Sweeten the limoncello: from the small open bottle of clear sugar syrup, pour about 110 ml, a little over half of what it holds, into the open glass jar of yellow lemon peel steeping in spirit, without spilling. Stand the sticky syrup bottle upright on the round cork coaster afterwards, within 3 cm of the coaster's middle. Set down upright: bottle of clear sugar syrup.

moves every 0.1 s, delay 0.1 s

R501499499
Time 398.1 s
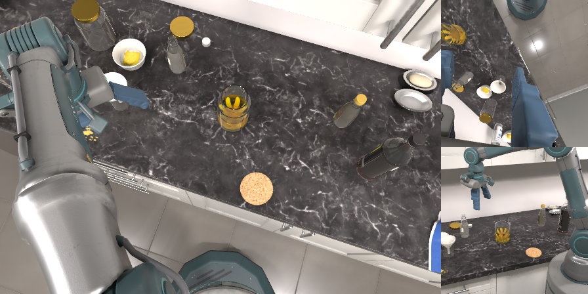C573 R439659313500600501411500455090e482569231

R502503502502500501500
R504510506504501502500
R507519512507502503500
R509527518510503504500
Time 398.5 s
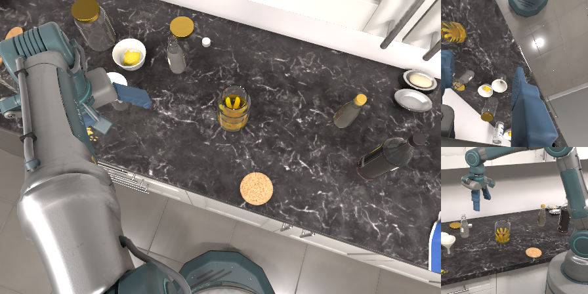C573 R440661315498600504410500456090e482568231

R511533523513504505500
R512536526515504505500
R512537528516504506500
R512537529516504506500
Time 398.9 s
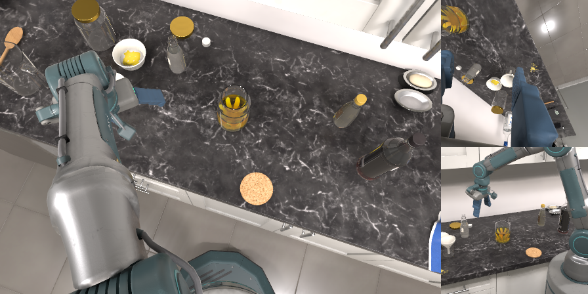C573 R444676325492597522408502460090e483569233

R511537529516504506500
R511536530516503506500
R510535530516503506500
R511534530516503506500
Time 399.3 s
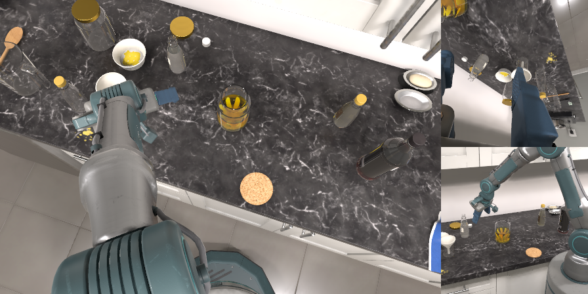C573 R449693340485588544406502465090e483574243

R510534531516503506500
R510534532516503506500
R510535533516503507500
R511535534517503507500
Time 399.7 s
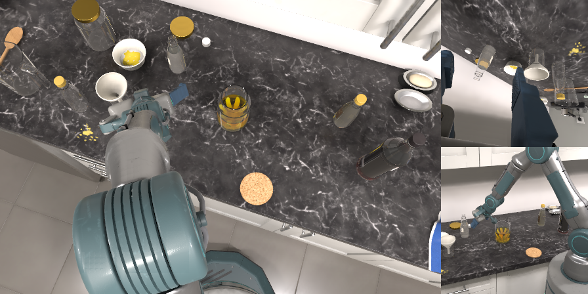C573 R452706351481578560405501469090e482580253

R510535536517502507500
R509535537517502507500
R509535537517502507500
R508534537518502507500
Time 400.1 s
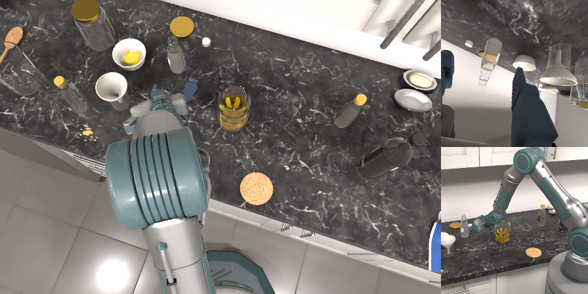C573 R456721367476560576404498471090e482596271

R508531534517502506500
R506527530514502506500
R505521524512501505500
R503515518509501503500
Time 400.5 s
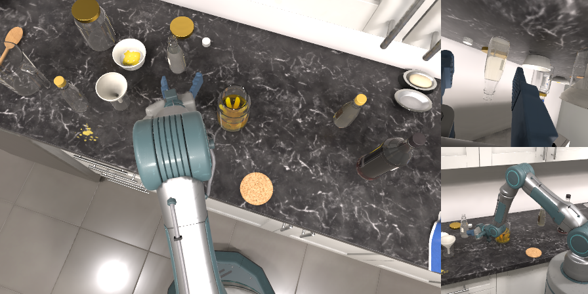C573 R459734381474541587404496473090e483618286

R502508511506501502500
R500502504
R500499500501500500500
hold
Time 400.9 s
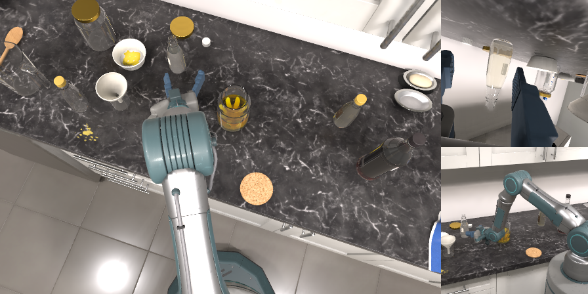C573 R460738385473534590404495473090e484627290

hold
hold
R499499498
R499498497
R499497497
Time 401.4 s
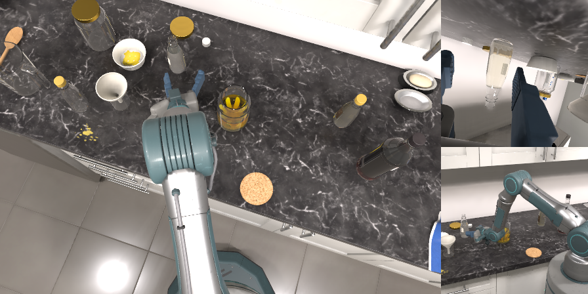C573 R460738385473534590404495473090e484628290

hold
hold
R499499501
R497500509
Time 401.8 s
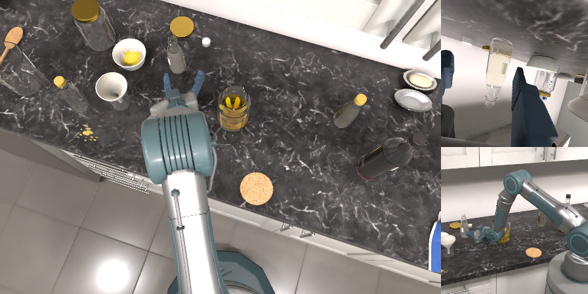C573 R460737385473534590404495473090e484627290

R495502518
R493503527
R492503533
R493501532
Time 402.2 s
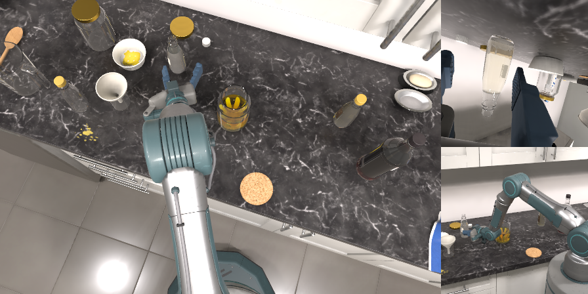C573 R458739394473534590404495473090e484631291

R495499527
R498498519
R500498513
R501498507
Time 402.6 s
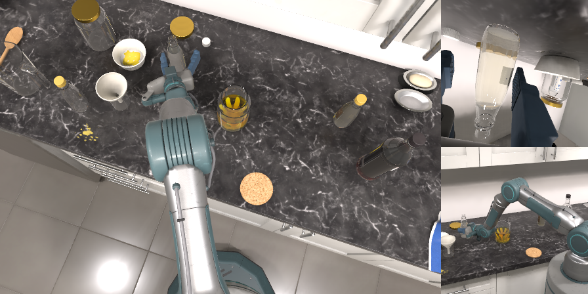C573 R456739404473535590404495473090e483638293

R501498503
R501499500
hold
hold
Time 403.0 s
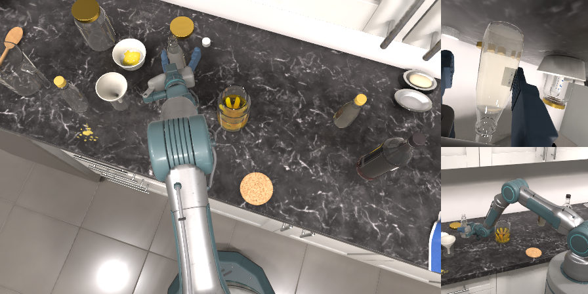C573 R457739406473534590404495473090e484639293

R500498499500500500460
R500498499500500500460
R500498499500500500460
hold
R499498498501500500460
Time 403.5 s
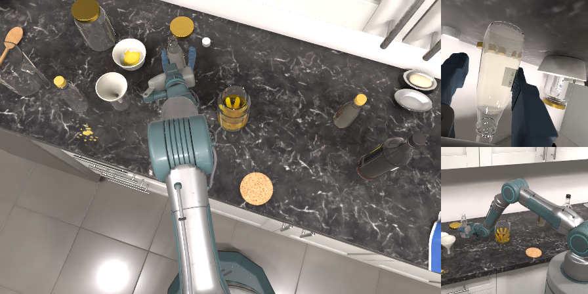C573 R457739407473535590404495473061e484639293

R499498498501500500460
R499498498500500500490
R499499499500500500490
R499498499500500500490
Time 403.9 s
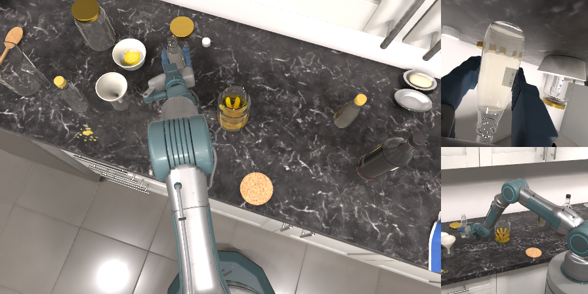C573 R457739406473534590404495473052e484639293

hold
hold
R500498498
hold
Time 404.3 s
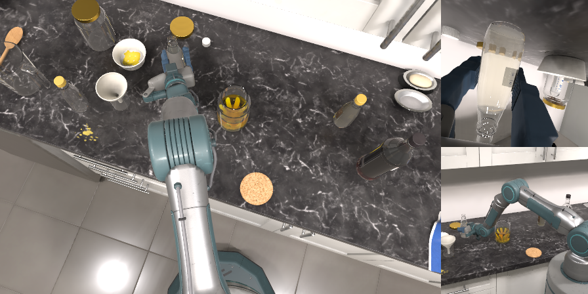C573 R457739407473535590404495473052e484639293

hold
hold
hold
R500498498
hold
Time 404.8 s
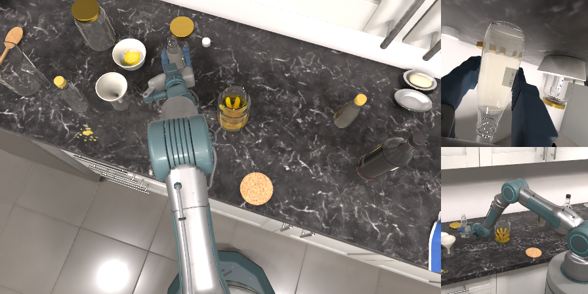C573 R457739406473534590404495473052e484639293

hold
R500491497
R501483496
R503472493500502504500
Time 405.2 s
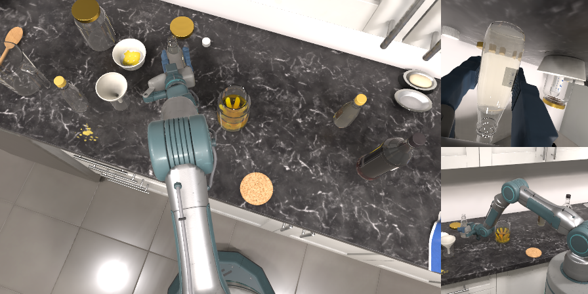C573 R457739406473535590404495473052e484638293

R506467488498503508500
R508468483497505512500
R510471481496507514500
R510477481496509516500
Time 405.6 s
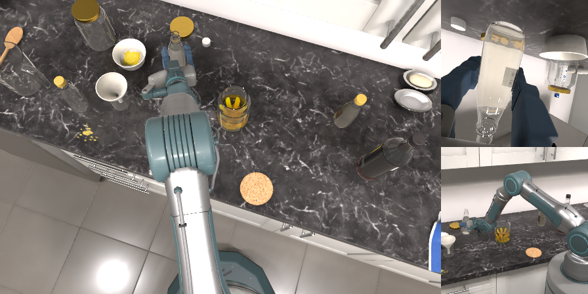C573 R459728402473534590404484478052e485627290

R510480481496510517500
R510483481496510517500
R510484481496510516500
R510486481496510516500
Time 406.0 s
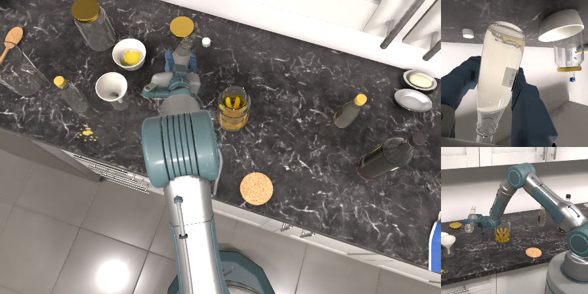C573 R464720394477534591408461492052e486617286

R510487481497510517500
R510488480497511517500
R511489480497511516500
R511489479498510516500
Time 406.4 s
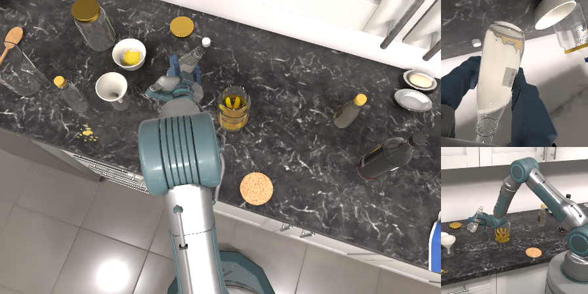C573 R468716387482534592421440507052e487610282

R512490478498510516500
R513491477498510517500
R513491476497509517500
R512492476498508516500
